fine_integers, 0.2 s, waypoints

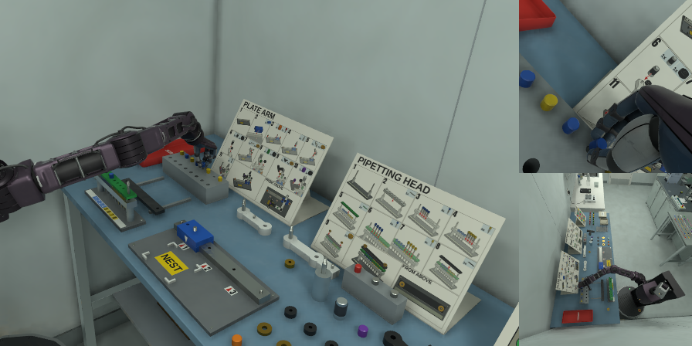R 686 -282 82, 0 0 -100, 99 -13 0, 8, tips 13 26 105, 20 47 106, 5 48 106, -8 34 54, -18 33 49. Base. Camera -433 -1224 800, 75 48 -45, 56 -82 7
68581,-28170,8247,-23642,-20664,-17,831,1258,2637,10484,1998,4693,10568,497,4763,10597,-831,3372,5405,-1817,3309,4892,0,0,0

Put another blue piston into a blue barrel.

67711,-27845,11454,-23648,-20668,-35,0,1269,3024,10402,1950,4521,10512,575,4595,10565,-833,3372,5376,-1801,3304,4868,2,-1,1
